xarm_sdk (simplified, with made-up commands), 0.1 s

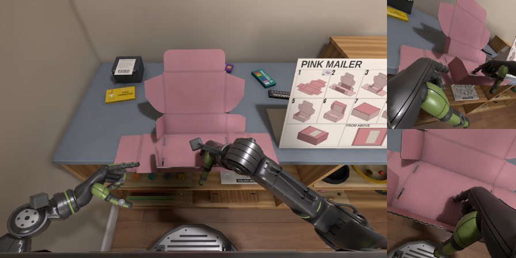R 343 -27 27, -18 37 -91, 98 -5 -22, 71, tips 15 -13 123, 16 103 124, 6 43 74, -10 40 66, -21 39 60. L 271 173 66, 0 -92 -39, -100 -1 1, 72, tips 15 12 123, 15 -106 124, 6 -44 74, -10 -40 66, -21 -39 60. Base. Head 0 54. Camera 91 1 572, 59 0 -81, 0 -100 0
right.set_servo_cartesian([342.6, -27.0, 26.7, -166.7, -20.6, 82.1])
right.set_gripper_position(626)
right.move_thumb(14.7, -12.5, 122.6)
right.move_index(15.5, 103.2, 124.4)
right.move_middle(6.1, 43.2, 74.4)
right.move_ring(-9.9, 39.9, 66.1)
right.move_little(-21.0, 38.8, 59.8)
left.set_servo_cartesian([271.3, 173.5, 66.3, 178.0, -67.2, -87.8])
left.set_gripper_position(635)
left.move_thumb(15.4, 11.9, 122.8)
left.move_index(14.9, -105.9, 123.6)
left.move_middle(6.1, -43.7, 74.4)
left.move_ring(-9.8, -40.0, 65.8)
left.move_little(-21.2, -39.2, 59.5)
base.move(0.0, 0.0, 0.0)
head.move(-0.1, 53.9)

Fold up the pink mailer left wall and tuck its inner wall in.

right.set_servo_cartesian([338.5, -27.4, 18.3, -164.0, -19.9, 81.3])
right.set_gripper_position(477)
right.move_thumb(15.9, -8.9, 122.6)
right.move_index(14.3, 92.6, 126.2)
right.move_middle(6.1, 43.9, 74.9)
right.move_ring(-9.8, 39.5, 66.8)
right.move_little(-21.0, 38.7, 60.2)
left.set_servo_cartesian([264.6, 172.3, 55.6, 161.2, -71.7, -69.5])
left.set_gripper_position(636)
left.move_thumb(15.2, 12.4, 122.9)
left.move_index(14.9, -106.6, 123.3)
left.move_middle(6.1, -43.7, 73.9)
left.move_ring(-9.9, -40.0, 66.2)
left.move_little(-20.5, -39.3, 59.1)
base.move(-0.1, 0.0, 0.0)
head.move(-0.3, 53.8)
